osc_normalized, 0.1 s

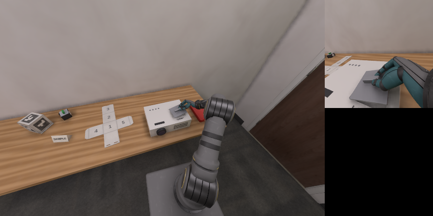R 515 -112 131, -5 82 -57, 100 6 0, 1, tips 11 30 104, 13 49 105, 6 38 53. Base. Camera 18 139 696, 68 -16 -72, -23 -97 0

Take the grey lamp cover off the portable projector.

[0.008, 0.057, 0.000, 0.043, 0.003, -0.014, 1.00, 0.003, -0.032, 0.025, -0.006, 0.025, 0.028, 0.000, 0.000, 0.000, 0.000, 0.000, 0.000]
